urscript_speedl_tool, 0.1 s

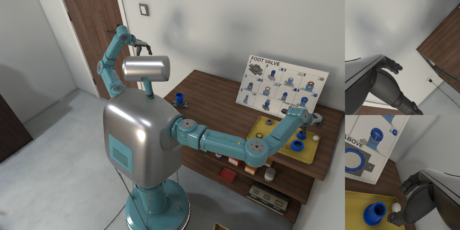R 613 926 841, 21 97 8, 92 -23 33, 59, tips 15 10 125, 21 84 126, 4 84 126. L -256 737 1388, 0 100 0, -66 0 -75, 96, tips 15 12 123, 21 -106 124, 4 -106 125. Base. Camera 999, -7 67 74, 100 10 0

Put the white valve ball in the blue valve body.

speedl(in_tool([-0.063, 0.045, 0.060, -0.04, -0.05, 0.11]), a=5) # right
rq_move(97) # right
set_thumb([0.000, 0.000, 0.000]) # right
set_index([0.000, 0.000, 0.000]) # right
set_middle([0.000, 0.000, 0.000]) # right
speedl(in_tool([0.000, 0.000, 0.000, 0.00, 0.00, 0.00]), a=5) # left
rq_move(0) # left
set_thumb([0.000, 0.000, 0.000]) # left
set_index([0.000, 0.000, 0.000]) # left
set_middle([0.000, 0.000, 0.000]) # left
set_base([0.000, 0.000, 0.00])
